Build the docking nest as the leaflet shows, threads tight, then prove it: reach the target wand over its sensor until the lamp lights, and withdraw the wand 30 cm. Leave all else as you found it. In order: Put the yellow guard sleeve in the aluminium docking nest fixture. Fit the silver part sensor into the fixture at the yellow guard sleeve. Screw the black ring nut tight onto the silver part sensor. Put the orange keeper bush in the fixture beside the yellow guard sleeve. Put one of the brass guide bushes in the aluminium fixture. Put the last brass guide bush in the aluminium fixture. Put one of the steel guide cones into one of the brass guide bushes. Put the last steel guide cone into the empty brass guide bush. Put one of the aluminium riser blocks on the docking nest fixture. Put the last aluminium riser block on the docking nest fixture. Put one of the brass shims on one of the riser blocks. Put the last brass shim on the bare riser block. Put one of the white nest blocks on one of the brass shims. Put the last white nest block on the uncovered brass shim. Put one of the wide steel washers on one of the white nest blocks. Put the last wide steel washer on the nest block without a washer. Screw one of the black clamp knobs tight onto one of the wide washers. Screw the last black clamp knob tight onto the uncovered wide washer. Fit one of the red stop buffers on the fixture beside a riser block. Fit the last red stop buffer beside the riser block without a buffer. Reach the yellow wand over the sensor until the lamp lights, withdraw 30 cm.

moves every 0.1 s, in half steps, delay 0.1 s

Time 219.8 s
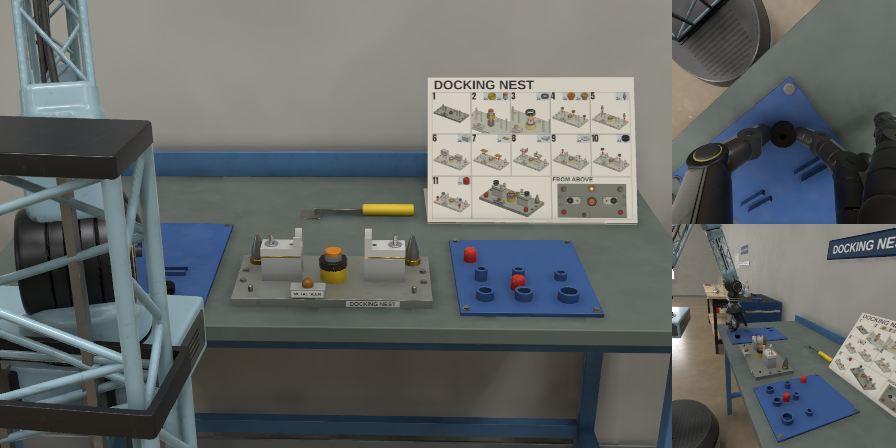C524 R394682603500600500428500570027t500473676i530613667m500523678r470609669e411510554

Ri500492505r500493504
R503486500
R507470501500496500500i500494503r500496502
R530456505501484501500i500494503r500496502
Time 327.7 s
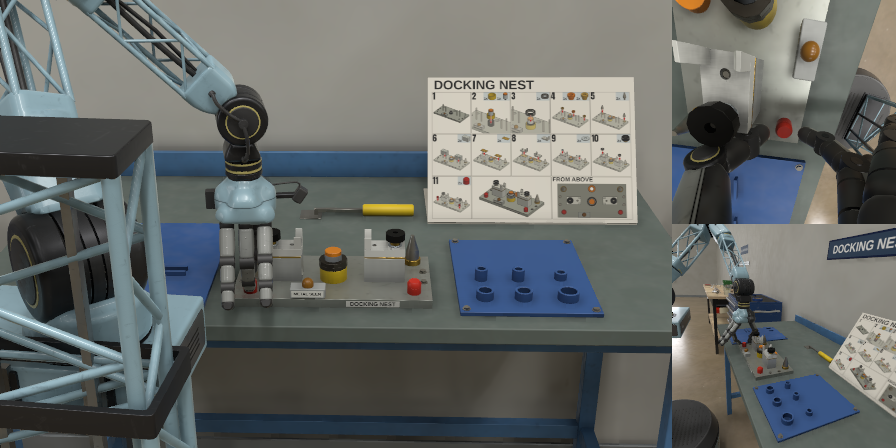C524 R466676600500600501506501400036t500469676i530622660m500528678r470616664e384529574

R500476500i500503497r500505495
hold
Rr500505496
R500500500i500503497r500509492
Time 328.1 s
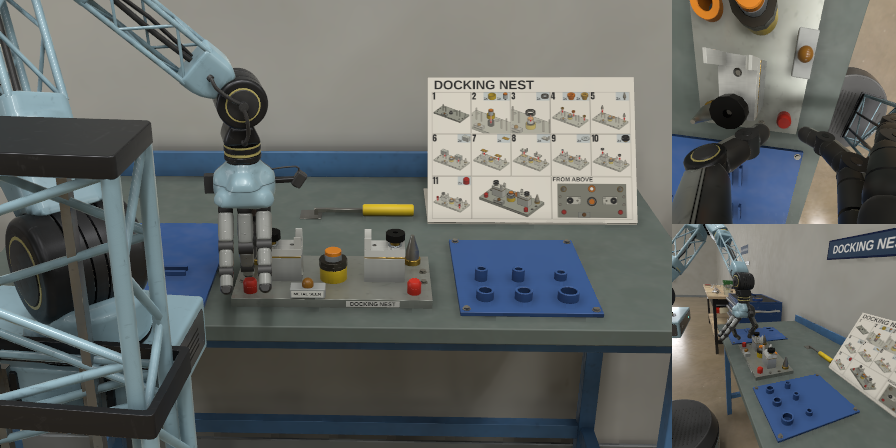C524 R466671600500600501506501400035t500469676i530620661m500528678r470618663e382527570

Ri500503497
Rt500495502i500501499m500505502r500504497
Rt500479506i500496503m500520505r500491507
Rt500460506i500485510m500544504r500478515
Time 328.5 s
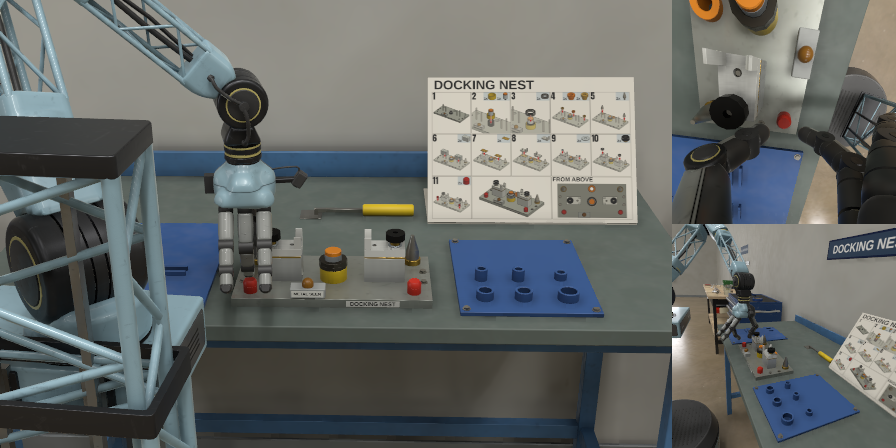C524 R466671600500600501506501400037t500469676i530618663m500529678r470624657e382527570

Rt500446500i500477513m500549500r500471518
Rt500458496i500481509m500543495r500475513
Rt500474494i500491503r500485507
Rt500485494
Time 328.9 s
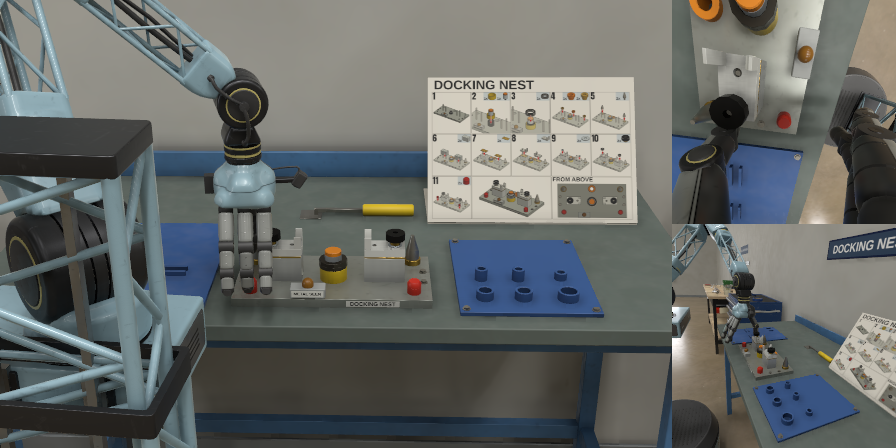C524 R466671600500600501506501400134t500421681i530594679m500579682r470597675e382527570

Ri500500499r500498501
Rt500495498i500499500m500501500r500498501
R500486500t500502499i500495500m500496500r500495501
R500468500t500507500i500492500m500493500r500491500
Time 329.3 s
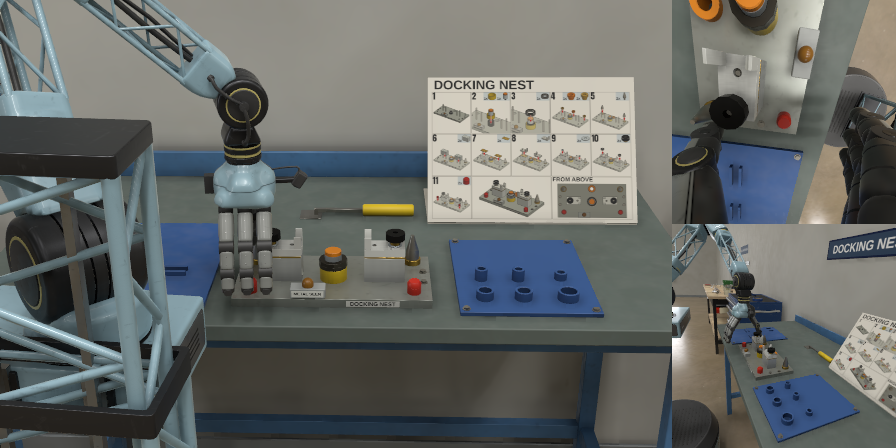C524 R466671600500600501506501400152t500408676i530591678m500590678r470591678e382527570

R505440507t500510500i500490500m500490500r500489500
R511420518t500510499i500490499m500490499r500489499
R527420542t500509500i500490500m500490500r500490500
R544436568499502499500t500507500i500490500m500490500r500490500
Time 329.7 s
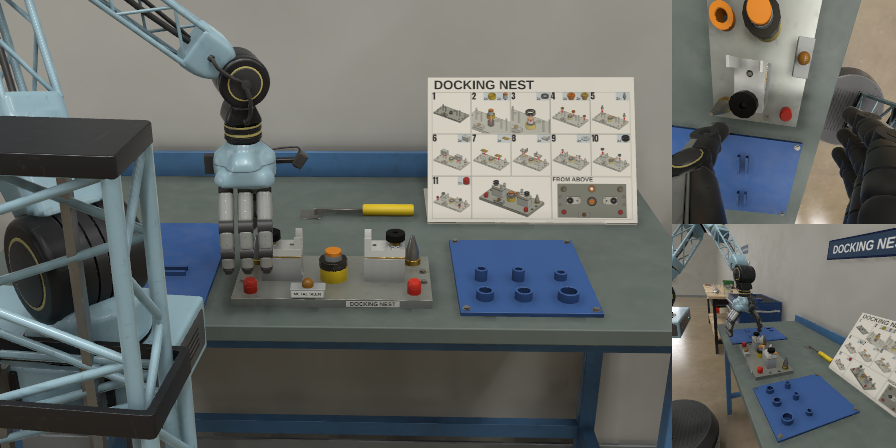C524 R467660601500600501506501400138t500418676i530579678m500579679r470578678e380524564

R558460589t500507500i500489500m500490500r500490500
R564480597500502500500t500507500i500488500m500489500r500489500
R565498595500502500500t500507500i500489500m500489500r500488500e545544585
R567508597500504500500t500507500i500489500m500489500r500488500e548552588
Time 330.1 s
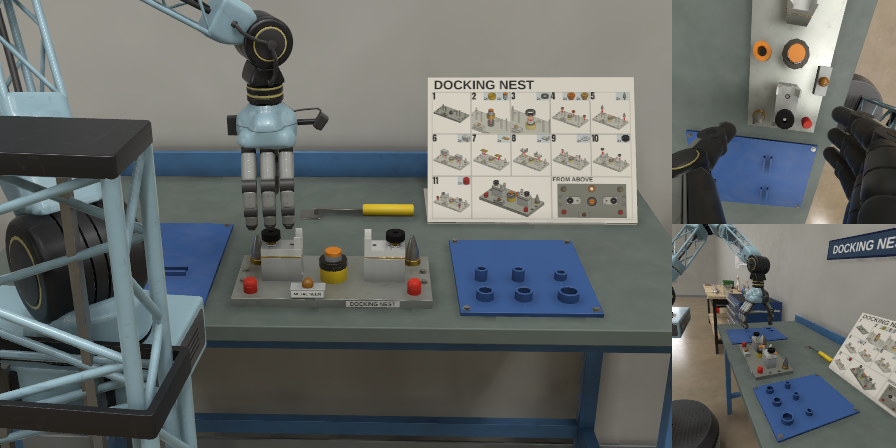C524 R477650617500600500504500400117t500426676i530566678m500567678r470566678e384528572

R564518600t500508500i500489500m500489500r500488500e550556585
R562522598503502500500t500509500i500488500m500489500r500488500e556556579
R564526597503502500500t500510500i500488500m500489500r500488500e557556575
R562528596503504500500t500510500i500488500m500488500r500488500e558560570
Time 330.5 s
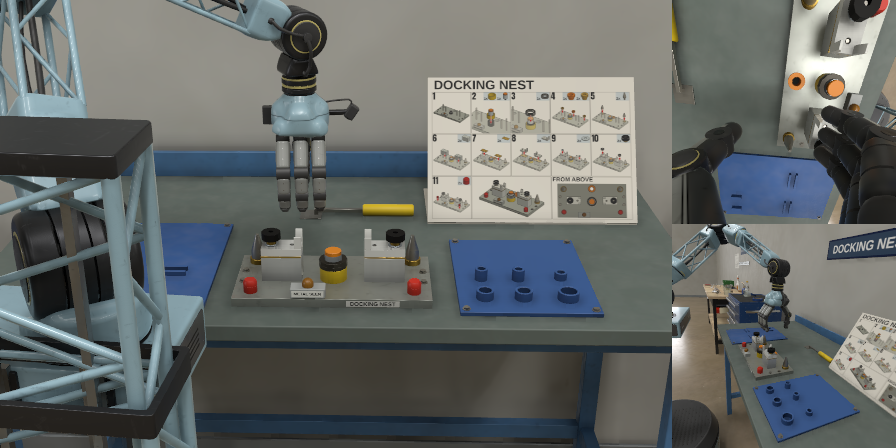C524 R491653639500600499502499400093t500436677i530551678m500552678r470550678e396542593

R562532596t500510500i500488500m500488500r500488500e562562566
R562534596t500510500i500488500m500488500r500488500e563564562
R562536596503502500500t500510500i500495500m500489500r500495500e567566557
R562540593t500510500i500495500m500494500r500495500e568570553
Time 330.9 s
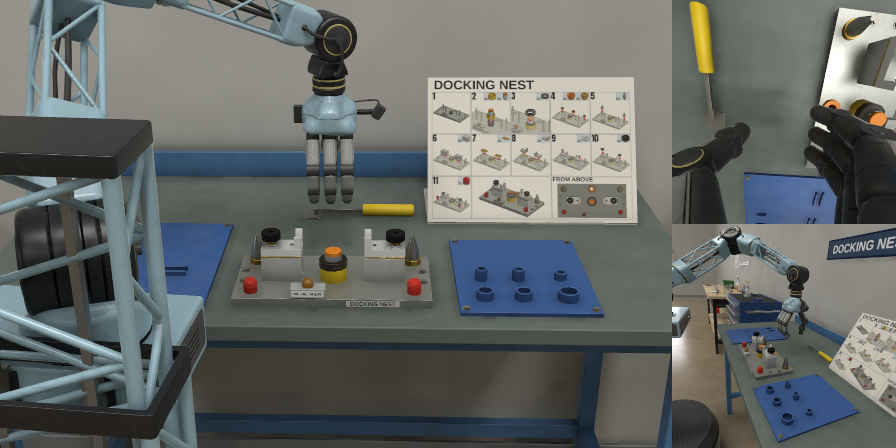C524 R502659656500600499501499400072t500445677i530539678m500540678r470538678e406552604

R562542593503504500500t500511500i500496500m500496500r500497500e571572550
R561544591t500512500e573572544
R558546592t500512500e575576540
R556548587506502500500t500505498i500496499m500496499r500496499
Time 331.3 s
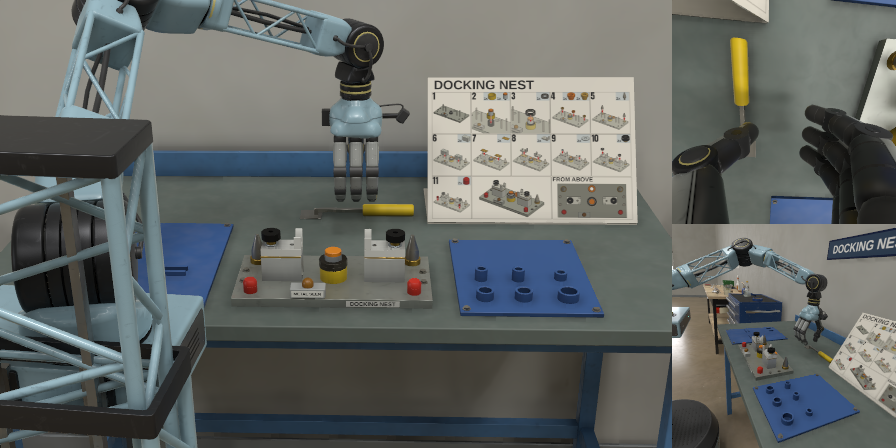C524 R514666674500600498498498400054t500457677i530534678m500534678r470533678e420567614

R547542574t500502499i500499500m500499500r500499500
R536534553503502500500t500503500
R520522531t500510498i500497499m500497499r500497499
Rt500500501i500501500m500501500r500501500
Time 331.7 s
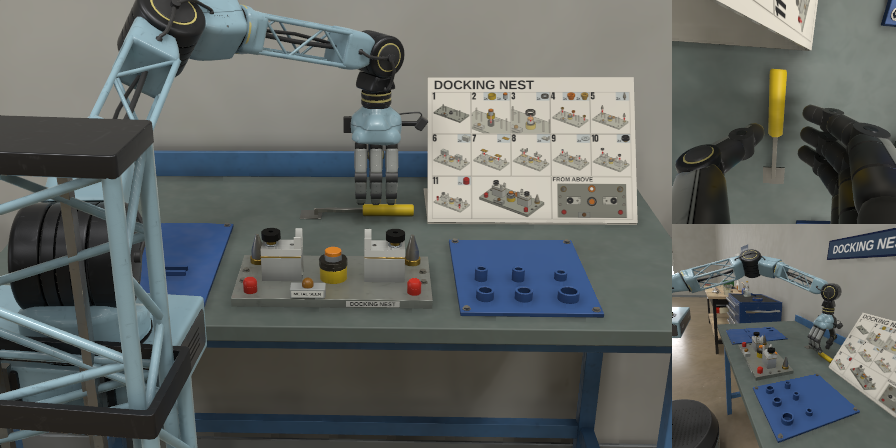C524 R523675689500600499497499400046t500463676i530532678m500532678r470531678e434581620

Rt500501500
Rt500498501
hold
R500504500m500499500
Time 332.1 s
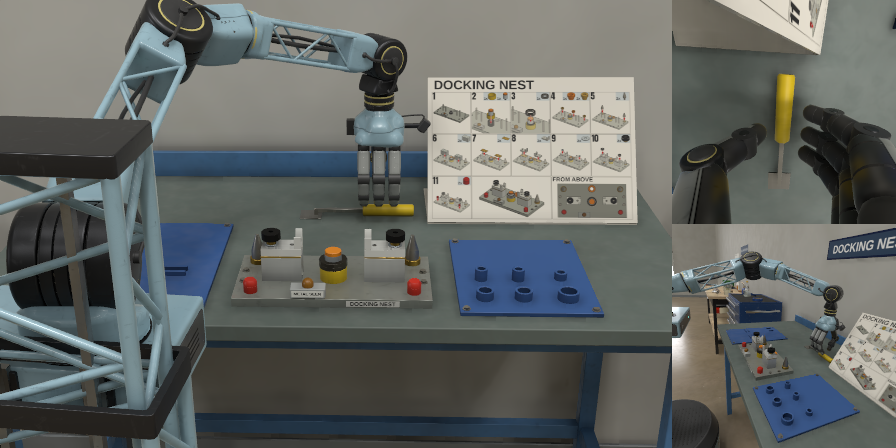C524 R524676690500600499497499400043t500466676i530532678m500532678r470532678e436582620

R500520500t500505499i500498500m500497500r500498500
R501534499501502499500t500502500m500498500r500499500
R503540500t500505499m500498500r500498500
R500532500t500499500m500501500
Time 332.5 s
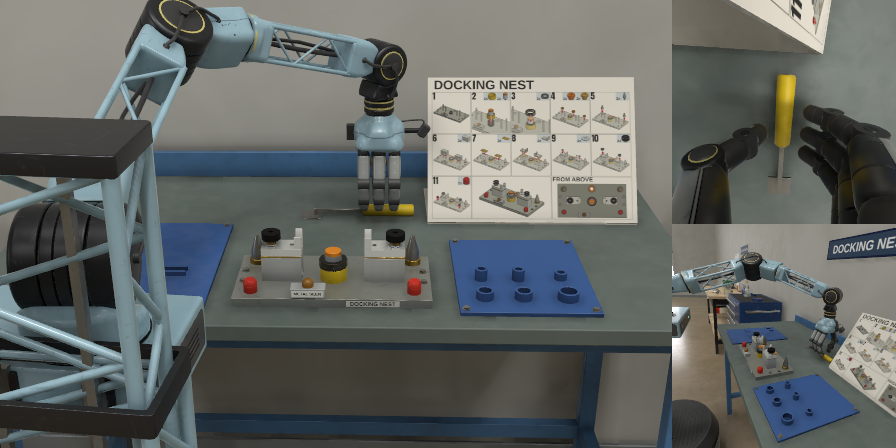C524 R524680690500600500497500400039t500468676i530531678m500530678r470531678e436584621

R500520500t500499500m500501500
hold
hold
Rt500502500i500498500m500497500r500498500
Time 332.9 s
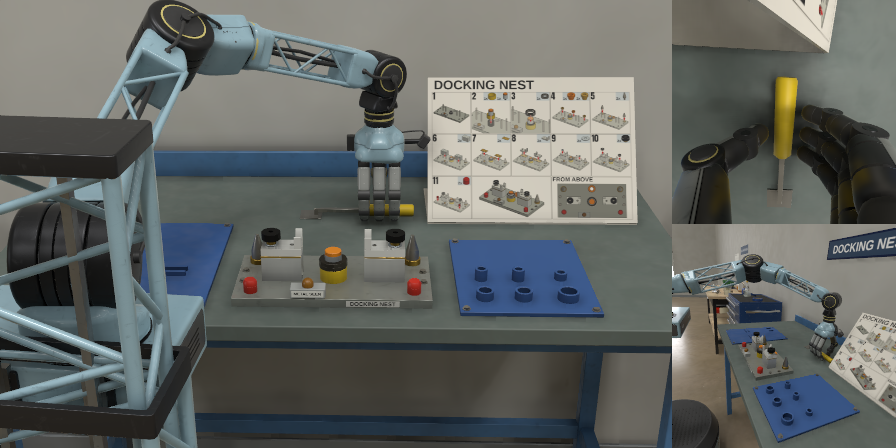C524 R525684690501600500496500400040t500468676i530530678m500531678r470530678e436586621

Rt500505500i500495500m500494500r500495500
Rt500509500i500491500m500491500r500491500
Rt500511500i500489500m500489500r500489500
Rt500511500i500489500m500489500r500489500
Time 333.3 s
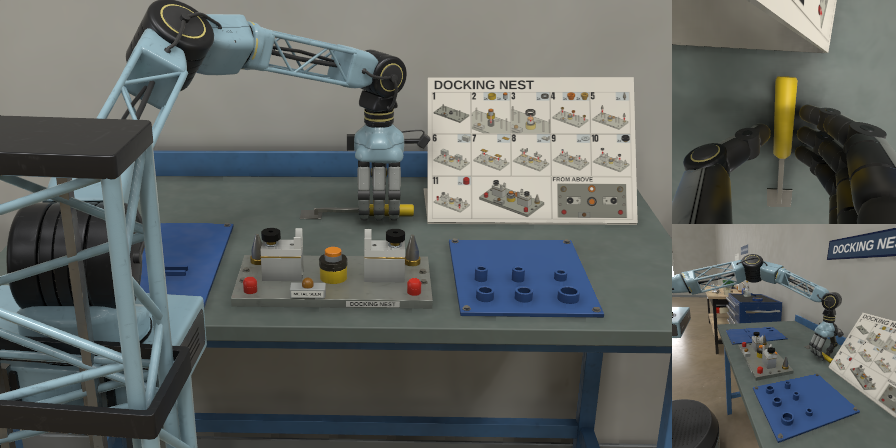C524 R525684690501600500496500400031t500471676i530526678m500526678r470526678e436586621

Rt500504499i500498499m500497499r500498499
Rt500513494i500495497m500494497r500495497
Rt500524488i500489495m500489495r500489495
Rt500528486i500486494m500486494r500486494
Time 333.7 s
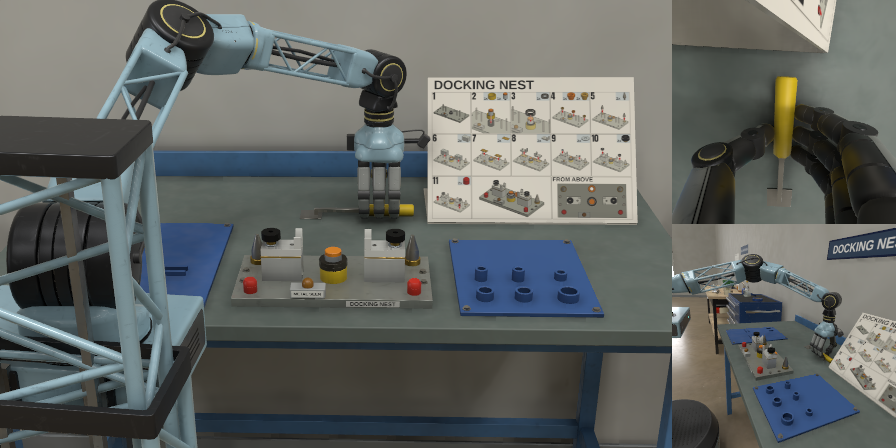C524 R525684690501600500496500400019t500478675i530521677m500520678r470520677e436586621

Rt500527487i500484495m500484494r500484495
hold
hold
Rr500484494
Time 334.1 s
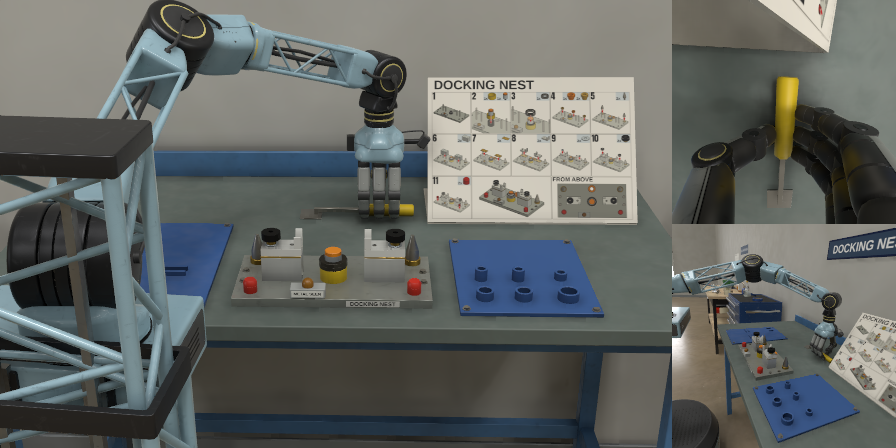C524 R525684690501600500496500400018t500479674i530520677m500520678r470520677e436586621

R500498500
hold
R500496500
hold
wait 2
